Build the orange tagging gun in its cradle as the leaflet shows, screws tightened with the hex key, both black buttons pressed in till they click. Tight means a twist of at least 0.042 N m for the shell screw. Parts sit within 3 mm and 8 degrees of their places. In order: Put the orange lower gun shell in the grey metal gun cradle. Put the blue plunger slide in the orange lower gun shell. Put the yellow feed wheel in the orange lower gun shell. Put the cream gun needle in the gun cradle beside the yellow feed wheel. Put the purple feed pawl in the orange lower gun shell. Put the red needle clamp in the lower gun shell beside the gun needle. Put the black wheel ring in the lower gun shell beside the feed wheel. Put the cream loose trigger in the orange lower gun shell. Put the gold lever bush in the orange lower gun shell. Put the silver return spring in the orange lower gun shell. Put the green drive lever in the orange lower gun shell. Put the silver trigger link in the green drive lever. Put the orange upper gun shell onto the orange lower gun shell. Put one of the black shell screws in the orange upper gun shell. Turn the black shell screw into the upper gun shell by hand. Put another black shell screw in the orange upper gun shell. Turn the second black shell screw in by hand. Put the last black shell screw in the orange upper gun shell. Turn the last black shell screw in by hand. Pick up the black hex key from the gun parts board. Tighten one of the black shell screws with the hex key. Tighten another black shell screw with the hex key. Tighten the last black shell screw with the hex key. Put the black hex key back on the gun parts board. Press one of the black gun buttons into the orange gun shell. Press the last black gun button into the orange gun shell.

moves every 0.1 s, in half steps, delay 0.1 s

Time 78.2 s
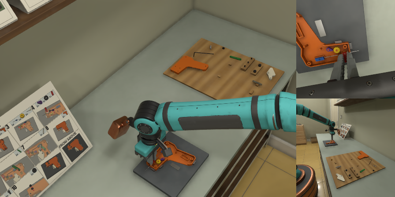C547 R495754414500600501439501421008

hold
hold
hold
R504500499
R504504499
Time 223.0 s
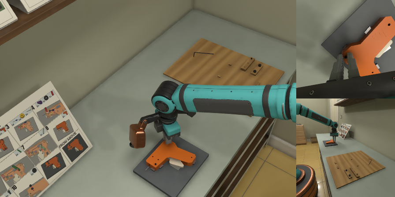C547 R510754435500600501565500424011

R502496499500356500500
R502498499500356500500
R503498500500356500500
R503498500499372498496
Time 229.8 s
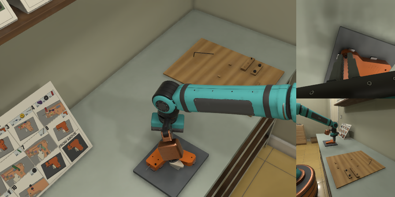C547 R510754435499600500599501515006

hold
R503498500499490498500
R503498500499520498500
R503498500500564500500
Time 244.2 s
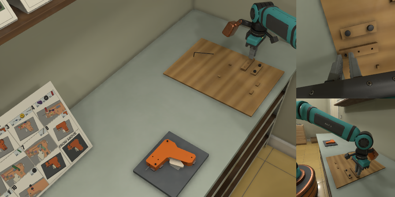C547 R612755554500600500438500421016

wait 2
R500504497
R500510497
R500514497
R499510498
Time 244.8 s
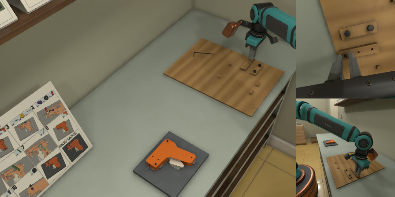C547 R612757554500600500438500421016

R499506498
hold
hold
hold
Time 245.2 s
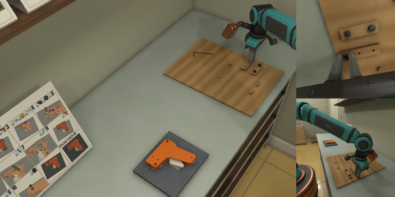C547 R612758554500600500438500421016

R500498497500500500485
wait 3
R499496498
R499492498
R499488498
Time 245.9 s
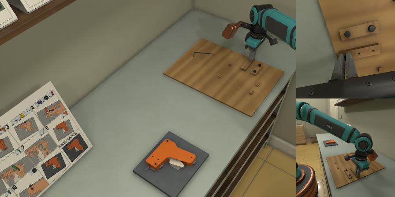C547 R612758554500600500438499421006

R500480497
R500474497
R500472497
R500472497
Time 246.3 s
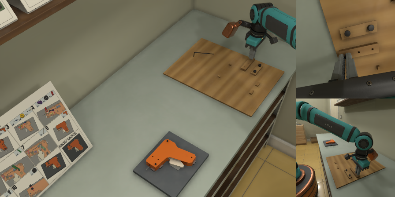C547 R612755554500600500438500421006

hold
R499488498
hold
hold
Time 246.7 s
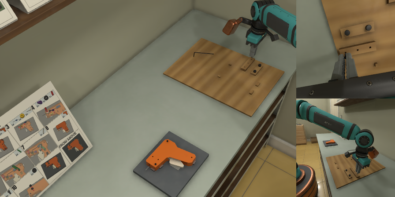C547 R612752554500600500438499421006

hold
R498474494500486500500
R493452485500472500500
R472436450502448499500
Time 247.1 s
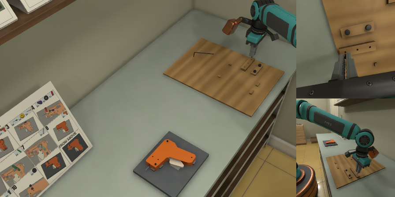C547 R612750553500600499443499418006

R450438414500432500500
R429456380500418500500
R421474363498414501500
R417490356498412501500
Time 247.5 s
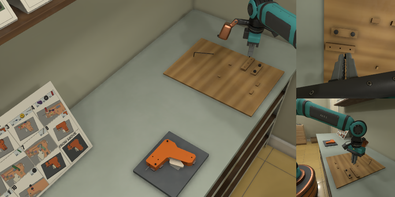C547 R602742537500600500482500402006

R415496353498412501500
R415498353498410501500
R415498353498410501500
R415500353498410501500
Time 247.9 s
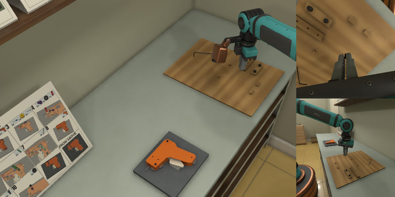C547 R588742514500600500533500406006

R415498353498410501500
R415498353497410500500
R415498353497410500500
R415500353497410500500
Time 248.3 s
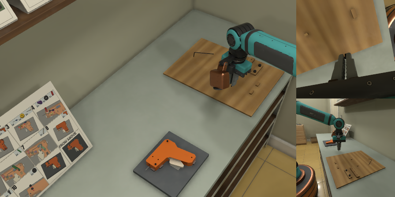C547 R574742490501600500575500434006

R415500353498410501500
R415498353498410501500
R416498354498410501500
R416498354497410500500
